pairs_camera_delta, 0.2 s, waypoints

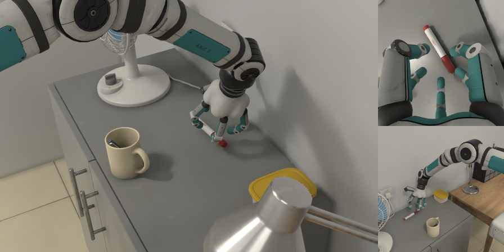R 66 -9 1307, -19 50 84, 50 79 -36, 67, tips 0 -46 147, 37 -12 147, 23 31 147, -23 32 147, -37 -12 147. Camera 846, -5 -80 -60

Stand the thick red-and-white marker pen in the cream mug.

position x=+0 y=+1 z=+1 rotation rx=+0.1 ry=+0.1 rz=-0.1 grip=-8 thumb thumb_x=+0 thumb_y=+2 thumb_z=+0 index index_x=-5 index_y=+1 index_z=-1 middle middle_x=-3 middle_y=-4 middle_z=-1 ring ring_x=+3 ring_y=-4 ring_z=-1 little little_x=+4 little_y=+2 little_z=-1
